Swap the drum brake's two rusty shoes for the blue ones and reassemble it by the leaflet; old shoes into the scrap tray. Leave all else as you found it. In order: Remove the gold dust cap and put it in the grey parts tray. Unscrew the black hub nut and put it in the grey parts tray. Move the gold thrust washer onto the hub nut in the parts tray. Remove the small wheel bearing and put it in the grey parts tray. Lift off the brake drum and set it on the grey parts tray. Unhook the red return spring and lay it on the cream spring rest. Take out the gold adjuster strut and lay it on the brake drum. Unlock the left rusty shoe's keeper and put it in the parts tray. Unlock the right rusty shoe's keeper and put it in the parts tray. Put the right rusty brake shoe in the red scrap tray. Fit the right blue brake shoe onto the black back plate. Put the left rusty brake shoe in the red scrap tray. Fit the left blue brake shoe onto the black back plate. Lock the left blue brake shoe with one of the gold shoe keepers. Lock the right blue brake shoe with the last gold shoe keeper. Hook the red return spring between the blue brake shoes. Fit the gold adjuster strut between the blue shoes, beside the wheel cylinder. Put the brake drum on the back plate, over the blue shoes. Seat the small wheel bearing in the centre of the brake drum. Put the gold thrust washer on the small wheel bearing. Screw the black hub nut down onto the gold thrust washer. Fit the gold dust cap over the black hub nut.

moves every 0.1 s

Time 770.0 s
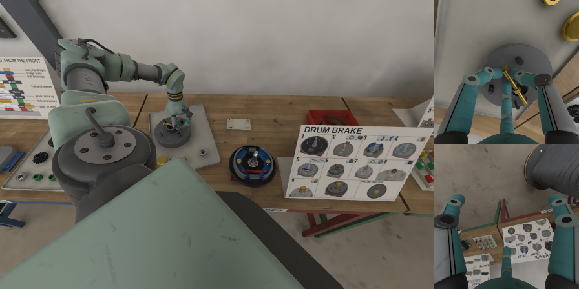C554 R628554214500600500433500575142t500418647i571541647m429541647e599499149 L455650388496599487470487405015t500515647i514492647m486492647e415555352 E548554

Lt500495500i496502500m505502500
Lt500500499i496503500m505503500
Li500501500m505503500
Lt500500499i501500499m506504499
Lt500499500m506504499
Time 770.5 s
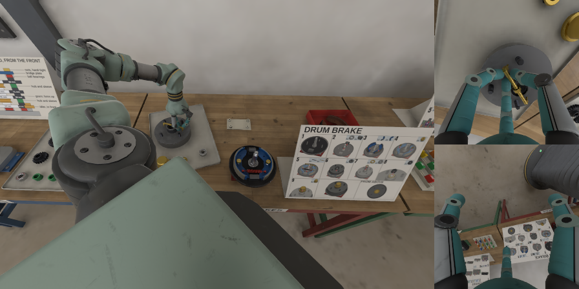C554 R628554214500600500433500575142t500418647i571541647m429541647e599499149 L455650388496599487470487405011t500516647i512493647m492494648e415555352 E548554

Lt500499499i497502499m503503498
Lt500495497i493504497m506505495
Lm505504496
Lt500495498
hold
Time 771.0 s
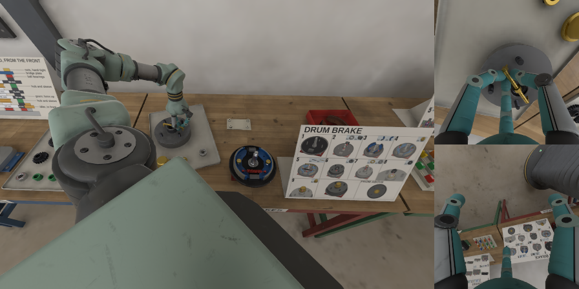C554 R628554214500600500433500575142t500418647i571541647m429541647e599499149 L455650388496599487470487405006t500515646i508495645m494495646e415555352 E548554

hold
Lt500492496i492505495m509507494
Lt500486493i485509490m516511488
Lt500483491i482511487m519512485
Lm518512486
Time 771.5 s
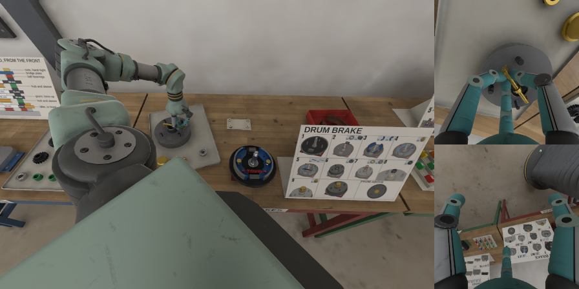C554 R628554214500600500433500575142t500418647i571541647m429541647e599499149 L455650388496599487470487405002t500514646i506496644m496496645e415555352 E548554

hold
Li484510489
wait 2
L499496499
L499493499
L499491499
